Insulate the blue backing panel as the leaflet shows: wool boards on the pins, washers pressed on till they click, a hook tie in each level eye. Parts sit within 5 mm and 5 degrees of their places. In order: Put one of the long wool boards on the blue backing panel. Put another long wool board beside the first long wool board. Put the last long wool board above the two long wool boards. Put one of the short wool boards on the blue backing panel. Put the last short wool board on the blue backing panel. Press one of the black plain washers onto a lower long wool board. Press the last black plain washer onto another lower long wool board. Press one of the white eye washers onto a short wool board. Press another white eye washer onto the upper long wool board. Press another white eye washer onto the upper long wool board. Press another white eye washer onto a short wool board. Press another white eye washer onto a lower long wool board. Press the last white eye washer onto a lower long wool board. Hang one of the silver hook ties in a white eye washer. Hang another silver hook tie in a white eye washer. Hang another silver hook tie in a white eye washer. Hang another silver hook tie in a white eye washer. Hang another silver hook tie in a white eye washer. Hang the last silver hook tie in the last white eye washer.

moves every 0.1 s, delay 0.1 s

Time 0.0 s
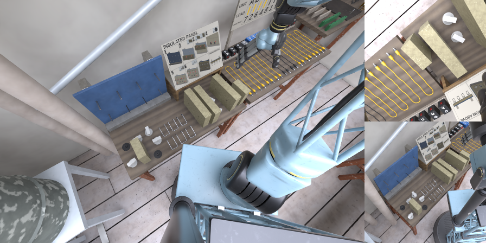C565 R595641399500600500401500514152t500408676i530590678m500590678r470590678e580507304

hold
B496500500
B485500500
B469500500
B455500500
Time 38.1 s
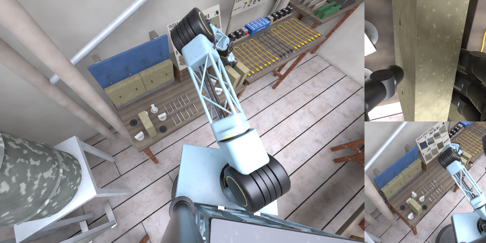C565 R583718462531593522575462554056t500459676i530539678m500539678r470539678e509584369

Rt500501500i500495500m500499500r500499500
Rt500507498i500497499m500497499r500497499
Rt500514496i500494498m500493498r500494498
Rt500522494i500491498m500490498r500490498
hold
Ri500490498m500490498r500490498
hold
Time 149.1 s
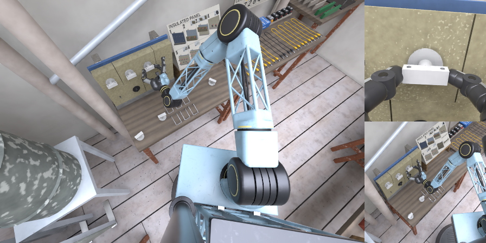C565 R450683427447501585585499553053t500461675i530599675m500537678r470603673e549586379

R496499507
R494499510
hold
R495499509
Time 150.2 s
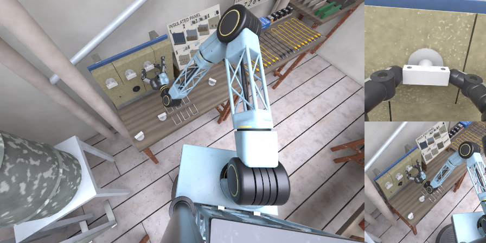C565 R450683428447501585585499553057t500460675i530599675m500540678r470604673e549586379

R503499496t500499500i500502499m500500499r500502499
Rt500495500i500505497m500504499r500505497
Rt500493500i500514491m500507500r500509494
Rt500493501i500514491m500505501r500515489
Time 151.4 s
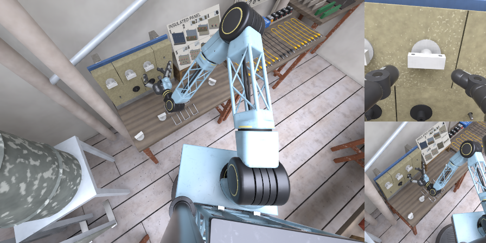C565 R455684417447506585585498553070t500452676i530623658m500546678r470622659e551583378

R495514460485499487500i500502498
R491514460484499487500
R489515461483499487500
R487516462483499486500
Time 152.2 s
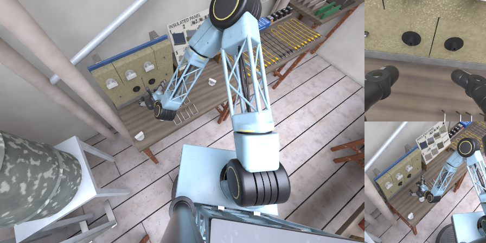C565 R449698386456556571582492557070t500452676i530623659m500546678r470623659e537565370

R483518465482498487500
R483518465482498487500
R483518466482498487500
R483518466483498487500
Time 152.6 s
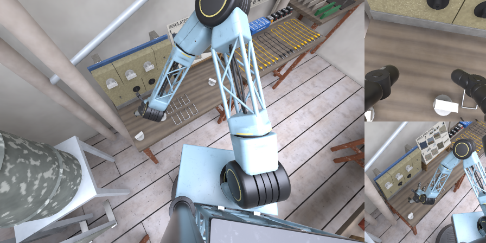C565 R442706371466577554579492561070t500452676i530622659m500546678r470623659e526559363

R483519467483497487500e468494484
R483520467482497487500e472503490
R483521468482497488500e478513499
R483522468482497488500e480522505
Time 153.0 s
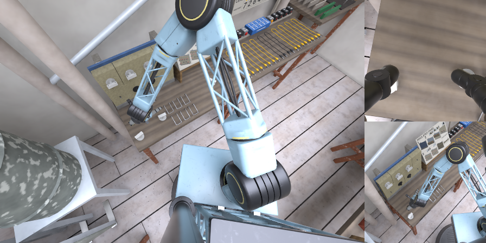C565 R436714357480592533576493565070t500452676i530622659m500546678r470623659e513557358

R484524470482497489500
R485526471483497489500
R488527476486498491500
R491527481490499494500
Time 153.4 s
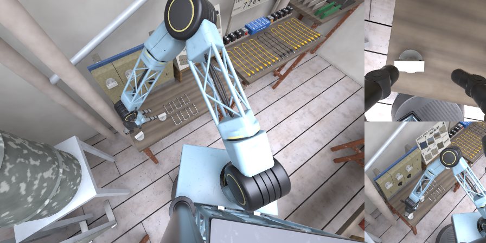C565 R430724344494599510572497569070t500452676i530622659m500546678r470623659e506568361

R495520488494499497500
R498510494
hold
hold
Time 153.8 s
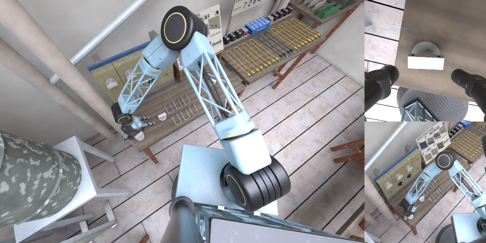C565 R427732338500600500571500570070t500452676i530622659m500546678r470623659e502579364

hold
hold
R500511500
R500522500t500502500i500502498m500498500
R500529500t500503500m500496500
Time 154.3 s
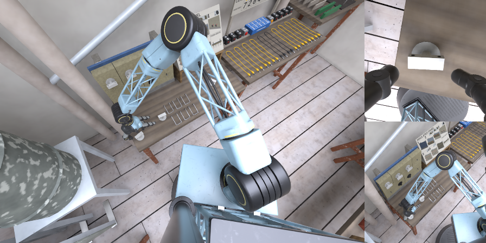C565 R427733338500600500571500570070t500452676i530622659m500546678r470623659e502580365

R500525500t500510499i500499500m500485498r500499501
R501515499t500501500i500503497m500499500r500502498
Ri500505496m500502500
Ri500503497
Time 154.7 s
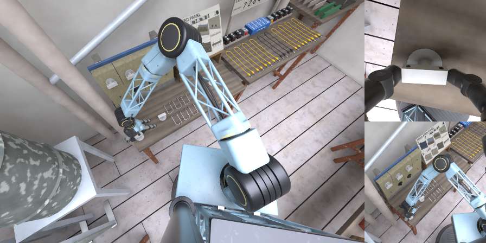C565 R427743338500600500571500570057t500457676i530619662m500538678r470622659e498587365

Rt500502500i500504496m500498500
Rt500505500i500502498m500495500
hold
Rt500505500m500495500
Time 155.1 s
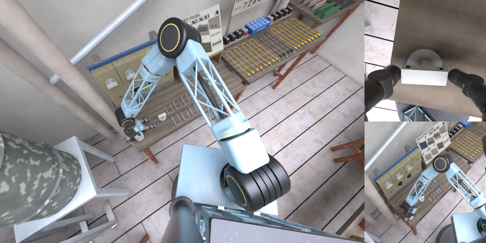C565 R427743338500600500571500570060t500457676i530623658m500540678r470622659e498587365

Rt500504499m500494499r500502498
Rt500511498i500494505m500481496r500499501
Rt500519495i500493506m500470491r500495504
Rt500521494i500493506m500467489r500492506
Rt500523494i500492506m500467489r500491507
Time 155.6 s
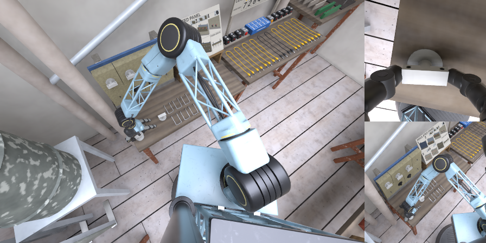C565 R427743338500600500571500570054t500459676i530621660m500537678r470620661e498587365

Ri500492506r500492506
Ri500492506r500492505
Ri500492505r500494504
Ri500492505r500495503
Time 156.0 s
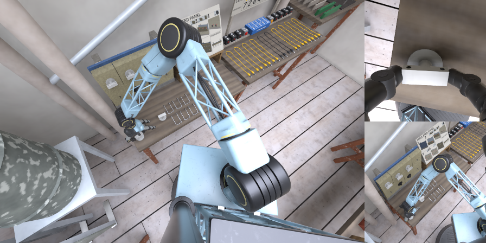C565 R427743338500600500571500570053t500460675i530612667m500537678r470610669e498587365

Ri500492505r500494504
R500493501i500492504r500495503
R501481501501500500500
R504469504503501502500
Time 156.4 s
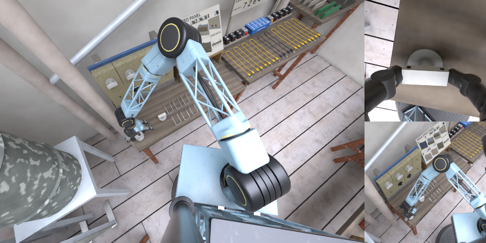C565 R427742338500600500571500570053t500460675i530602673m500537678r470603673e499586365

R509463509507501505500i500496502r500499500
R514463518511502507500
R519465525514502509500i500496502r500498500
R523470530515502510500r500497501e514453481
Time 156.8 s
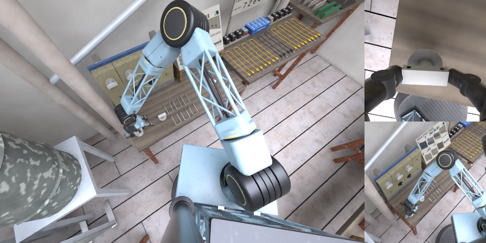C565 R430729342494599509572498569053t500460675i530597676m500537678r470601674e503571361

R525475532515502510500r500496502e518464487
R526479533514502510500r500495502e526479498
R526483535515503510500e535493510
R527484537515503511500
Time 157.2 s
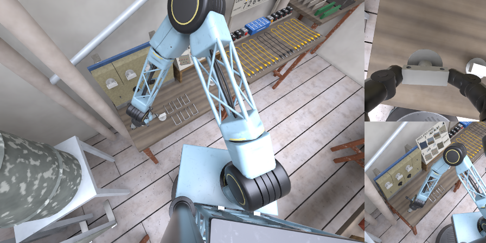C565 R439718356481594529575495566053t500460675i530595677m500537678r470597675e512556357

R527485537515502511500
R528486538516502512500
R528487539516502512500
R528488540516502512500
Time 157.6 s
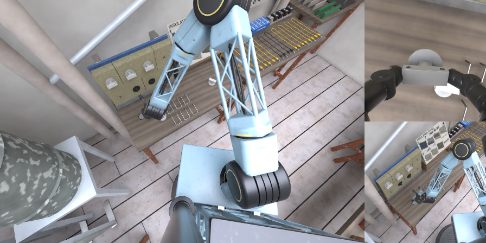C565 R450711371468582548578493563053t500460675i530595677m500537678r470594676e528557363

R528487541516502512500
R529488540516502513500
R529488541516502513500
R529488541516502513500
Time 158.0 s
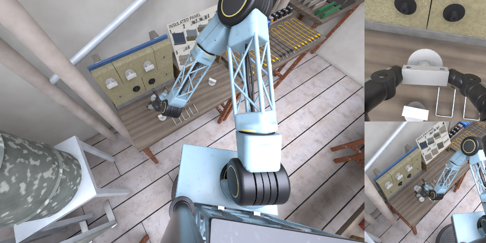C565 R461705387458564564580493559053t500460675i530595677m500537678r470594676e546564370

R528488542516502513500
R528489542516501513500
R527489543516501513500
R526489544516501513500
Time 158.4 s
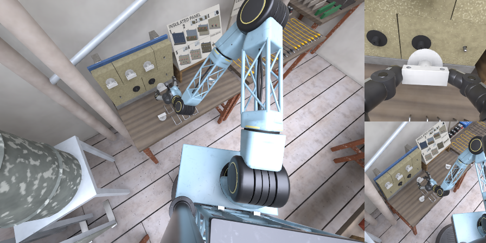C565 R471699404450541576582496557053t500460675i530595677m500537678r470594676e564574375

R523489545517501513500
R521491546516501512500
R515492546514501511500e517531506
R509493543512501510500
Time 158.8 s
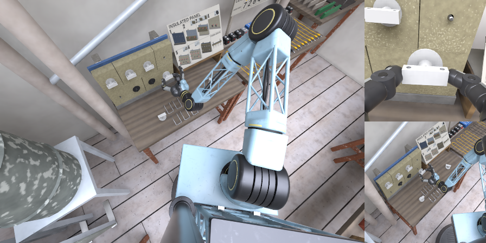C565 R480694422445515582583498555053t500460675i530595677m500537678r470594676e578586377

R501496534508501506500
R496500524
R495499512
hold
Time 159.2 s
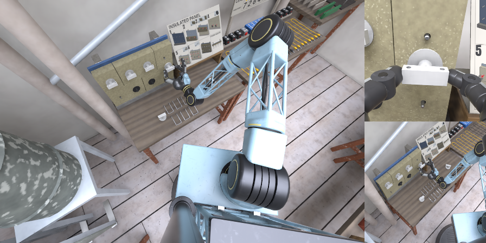C565 R481692436445501584584500555053t500460675i530595677m500537678r470594676e580594379

hold
hold
R499492502
R497484504500501500500
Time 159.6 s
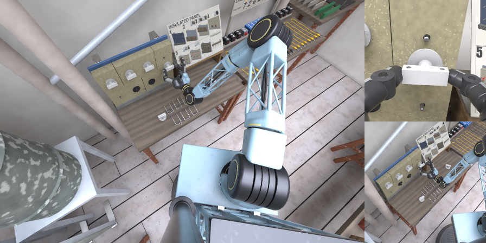C565 R481692437446501584584500554053t500460675i530595677m500537678r470594676e580594379

R497478505
R496479505500501499500
R496485507
R495493507
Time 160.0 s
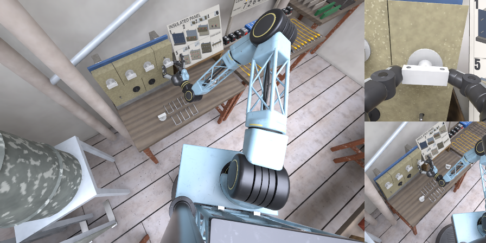C565 R480685439447501585585499553053t500460675i530595677m500537678r470594676e579588377

R496498507
R496499507
R496500506
R496500505
